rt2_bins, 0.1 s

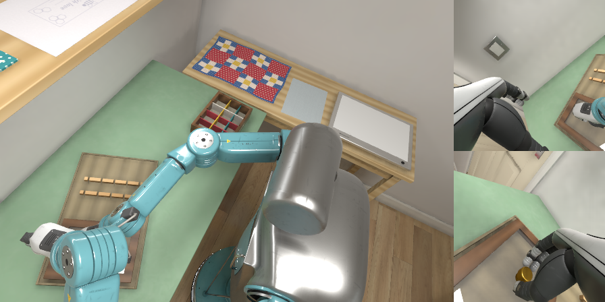R 555 184 860, 0 0 -100, 91 41 0, 28, tips 15 26 124, 21 69 125, 4 69 125. L 504 260 1157, 0 0 -100, -100 0 0, 96, tips 15 12 123, 21 -106 124, 4 -106 125. Base. Camera 273 341 1779, 4 -58 -81, -92 -33 19

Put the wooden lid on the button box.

0 128 128 128 128 128 128 196 128 129 128 128 127 128 128 127 128 128 128 128 128 128 128 0 128 128 128 128 128 128 128 128 128 128 128 128
